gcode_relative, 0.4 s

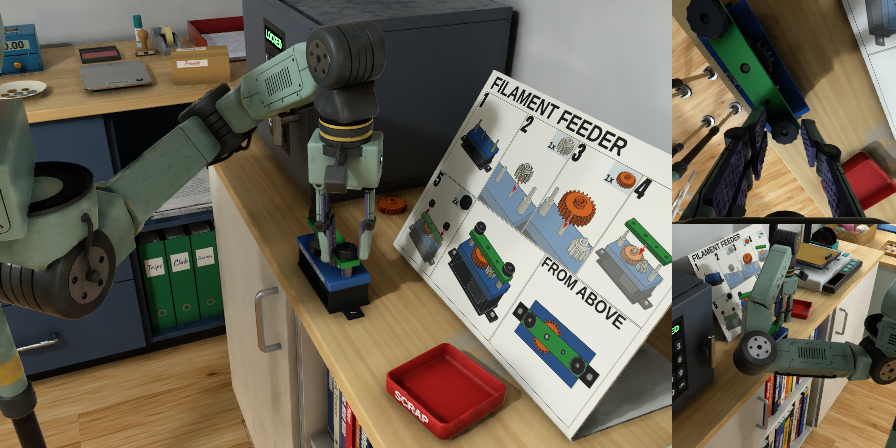R 583 -40 959, 1 -1 -100, 88 -47 1, 34. Base. Camera 343 -724 1405, 27 82 -50, 95 -31 0

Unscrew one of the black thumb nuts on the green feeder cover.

G91 G1 X0.4 Y-0.2 Z0.0 A0.0 B0.0 C0.0 S0.0
